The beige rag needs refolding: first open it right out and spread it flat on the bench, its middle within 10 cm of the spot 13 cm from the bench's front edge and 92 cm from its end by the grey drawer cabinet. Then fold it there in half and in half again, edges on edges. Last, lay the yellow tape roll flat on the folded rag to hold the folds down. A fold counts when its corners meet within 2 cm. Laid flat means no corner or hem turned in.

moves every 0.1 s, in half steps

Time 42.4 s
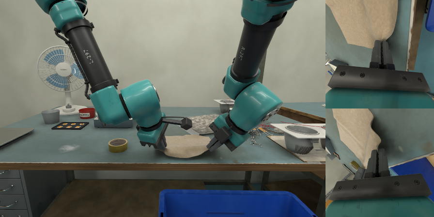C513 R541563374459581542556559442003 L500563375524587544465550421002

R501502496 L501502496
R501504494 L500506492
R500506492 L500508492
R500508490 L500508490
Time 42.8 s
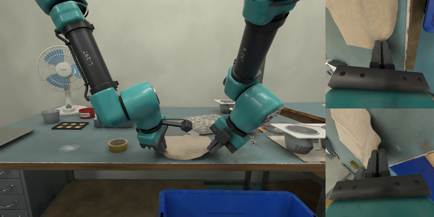C513 R541564372459581542556559442003 L500564374524586544465550421002

R502510488 L500508488
R502510488 L500510488
R500510490 L498512487
R500510492 L498512489
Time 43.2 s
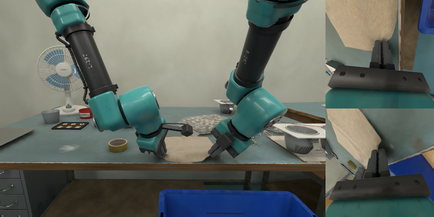C513 R541566370459581542556559442003 L500567371524586544465550421002

R501508494 L500510492
R501506494 L499506494
R501504496 L499504496
hold
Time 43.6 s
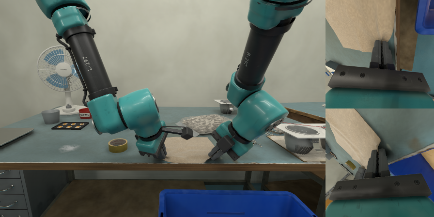C513 R541568369459581542556559442003 L499568370524586544465550421002

hold
hold
R500498502500500500514 L501498504500500500515
R497496504500500500518 L503496507500500500518
R495494505 L502496509
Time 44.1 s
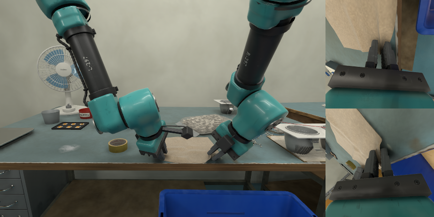C513 R541567369459581542556559442010 L500568370524586544465550421012

R493494507500500498515 L504494509500500500513
R493494507 L504494509
R493494507 L505496507
hold
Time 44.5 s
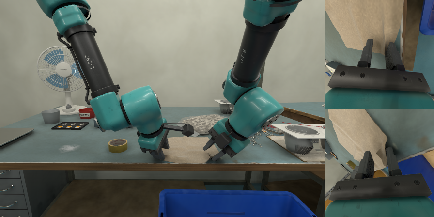C513 R539566371459581542557559442030 L501566372524587544465550421030

L502498502
hold
L500500500
hold
R500500500496500499500
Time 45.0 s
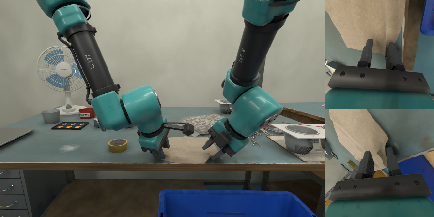C513 R539566371459581542557559442030 L501566373524586544465550421030

R500500500493500495500
R500502500490500490500
R500504500485500485510
R495504503480500480500
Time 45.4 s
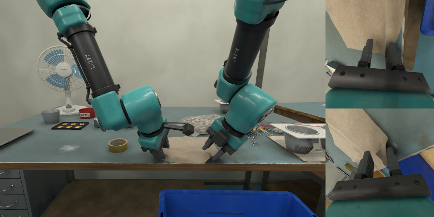C513 R539566371465587536560550438036 L501566373524587544465550421030

R493502507478500477500
R495504505476500477500
R500508502474500476500
R500508500476500475500
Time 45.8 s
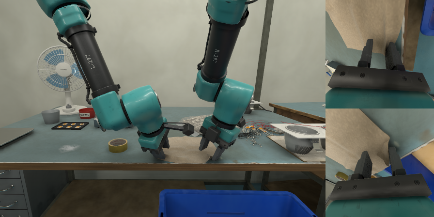C513 R539567372480596519567527431040 L501566373524586544465550421030

R500508500476500475500
R500506500478500477500
R502506500483500482500
R500504500488500487500
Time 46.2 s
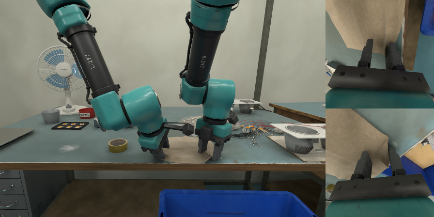C513 R539569372496600504570505429040 L501566373524586544465550421030

R500502498491500492500
R500500498
R503500496
R507500493
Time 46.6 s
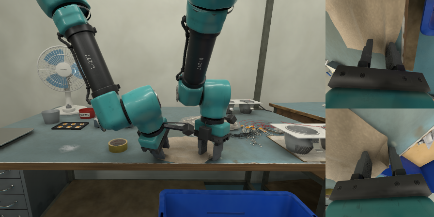C513 R539569371500600500570500428040 L501566373524586544465550421030

R510500492
R510500490
R511500486
R513502486
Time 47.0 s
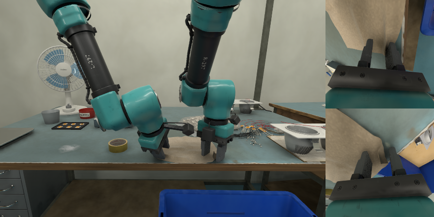C513 R541569369500600500570500428040 L501566373524586544465550421030

R513502486
R513500486
R513498486
R513500486
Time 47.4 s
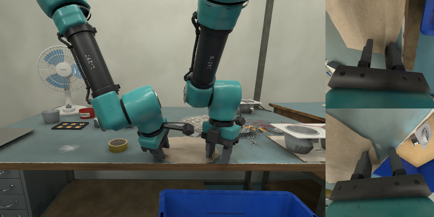C513 R544569366500600500570500429040 L501566373524586544465550421030

R511500488
R508500491
hold
hold
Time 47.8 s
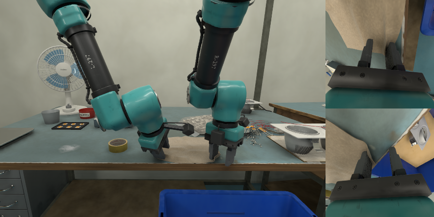C513 R546569364500600500570500428040 L501566373524586544465550421030

hold
R500500500 L500500500496500501500
R502500498 L500502500491500504506
R505502495 L499502504486500509500
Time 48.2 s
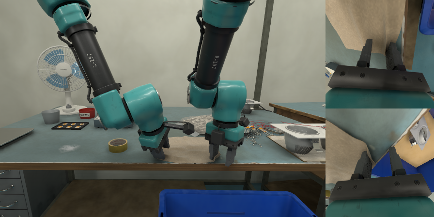C513 R546569364500600500570500428040 L501566373523588541464547419032

R508502491 L501502504481500513500
R510502492 L502502502477500512500
R509500494 L500504500477500512500
R507500493 L500504500479500512500
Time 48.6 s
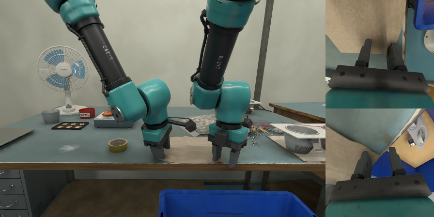C513 R548569362500600500570500429040 L501567373514596524460528413036

R508500491 L498506498479500512500
R508502491 L498506500479500514500
R510502492 L500504498479500514500
R510500490 L499506496477500514500
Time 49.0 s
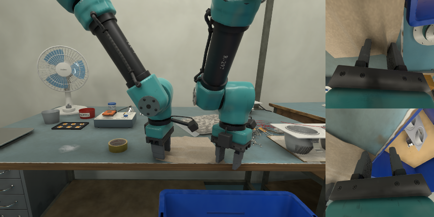C513 R550569360500600500570500429040 L501568373505600508458510410036

R510498490 L499504496481500513500
R508500489 L500502498488500508500
R508500489 L498502498493500505500
R510500490 L496502497
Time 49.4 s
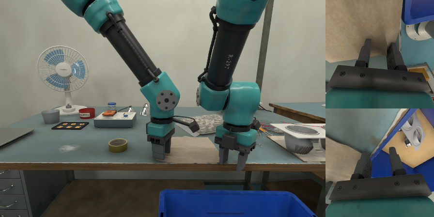C513 R552569358500600500570500429040 L500569372500600500458500409036

R510500490 L497500493
R510500490 L496500489
R507500493 L493500486
R505500497 L493500486
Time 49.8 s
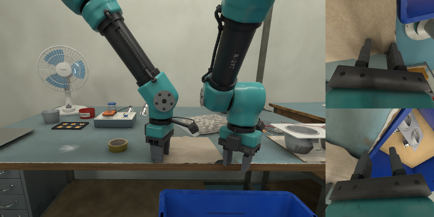C513 R554569356500600500570500428040 L499569370500600500458500409036

R502500498 L493500484
L491500482
L491500484
L491500484
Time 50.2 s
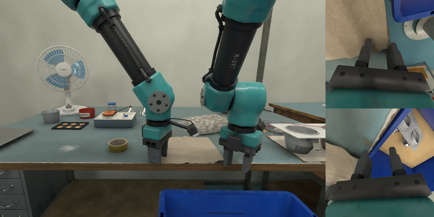C513 R554569356500600500570500428040 L498569367500600500458500409036

L491500484
L491500482
L491500482
L491500484
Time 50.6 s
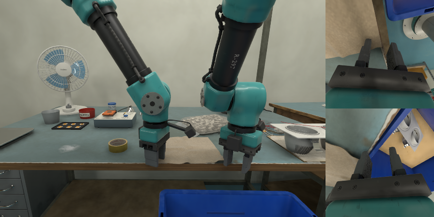C513 R554569356500600500570500428040 L495569363500600500458500409036

L491500484
L493500484
L493500484
L493500486
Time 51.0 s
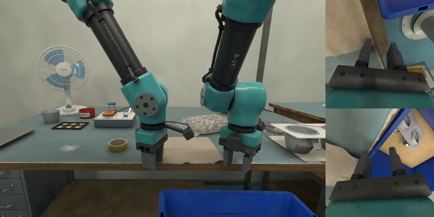C513 R554569356500600500570500428040 L494569359500600500458500409036

L494500491
L497500495
L498500498
hold
hold
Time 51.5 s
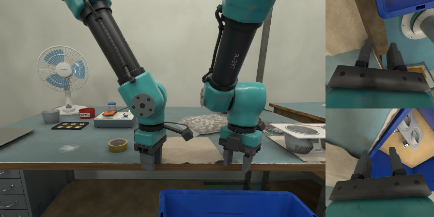C513 R554569356500600500570500428040 L493569358500600500458500409036

R500498500502502500500 L500498498502500498500
R500496498504502501500 L500496498504500499500
R501492496507504504500 L499492496507498497500
R501490496511506506500 L499490494511498496500
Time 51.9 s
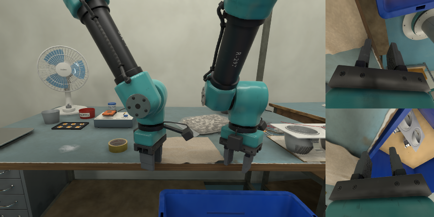C513 R554569356499600502569502428040 L493568358501600502458502409036

R501486494515510509500 L498486491516500493500
R502484492516512509500 L498484489518498491500
R502484492518512510500 L500484488518498491500
R499486494518512510506 L500488490518498491505
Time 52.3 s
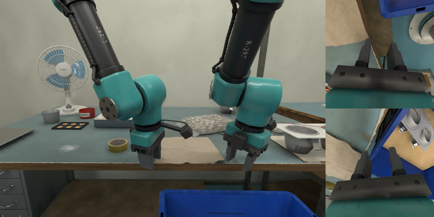C513 R554565354493598516562517423040 L493565355506599516460517410036

R497488493518512510500 L502490492520498492500
R497492493520512512500 L504492493520498492500
R497494493520512512500 L505494493520500490500
R495494495520512510500 L505494497520500490500
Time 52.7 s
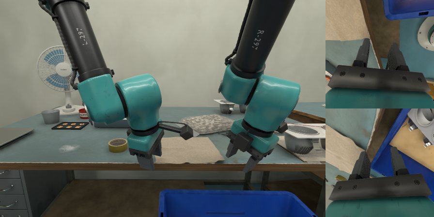C513 R554563353487594531553533421046 L494563354512594531463533413041

R495494497520512512500 L505494495520498490500
R495494495520512512500 L505496495520498492500
R495494495518512512500 L505496495520498492500
R495496497518512512500 L505496497520498492500
